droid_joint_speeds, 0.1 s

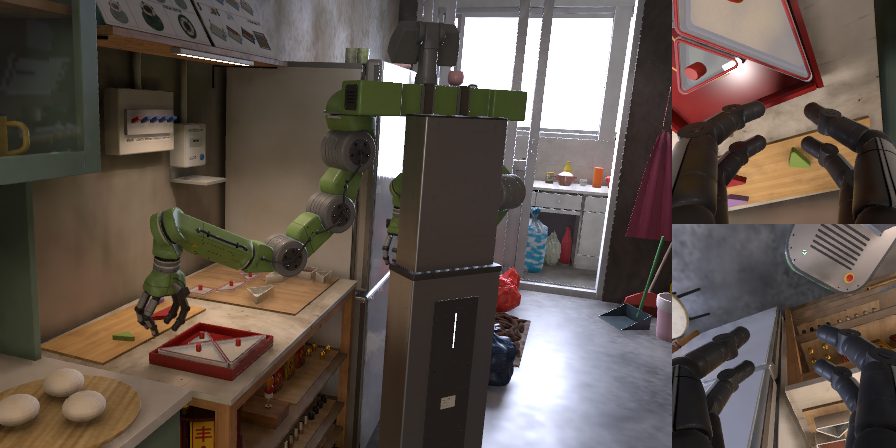R joints -12 -52 74 96 71 -160 -35, 326 -145 110, 0 0 -100, -46 89 0, 60, tips 18 -38 147, 18 37 147, -18 37 147, -18 -38 147. L joints 97 16 25 74 132 147 -43, 69 684 81, 18 5 -98, -32 95 -1, 34, tips 18 25 147, 18 -25 147, -18 -25 147, -18 25 147. Torso joints 693. Base. Camera -1296 929 616, 87 -45 -20, -45 -89 5

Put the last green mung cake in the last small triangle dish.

[0.00, 0.00, 0.00, 0.00, 0.00, 0.00, 0.00, 0.52, 0.000, 0.000, 0.000, 0.000, 0.000, 0.000, 0.000, 0.000, 0.000, 0.000, 0.000, 0.000, -0.22, 0.23, 0.12, -0.53, -0.10, -0.06, -1.23, 0.73, 0.000, 0.000, 0.000, 0.000, 0.000, 0.000, 0.000, 0.000, 0.000, 0.000, 0.000, 0.000, 0.000, 0.000, 0.000, 0.00]
